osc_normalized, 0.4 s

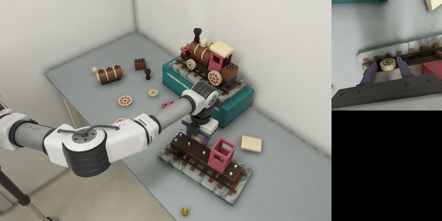R 779 -290 58, 0 -1 -100, 30 -95 0, 54. Base. Camera 372 -666 813, 39 55 -74, 81 -58 0

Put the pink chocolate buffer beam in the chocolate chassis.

[0.040, 0.040, 0.188, 0.001, -0.003, 0.025, 0.01, 0.000, 0.000, 0.000]
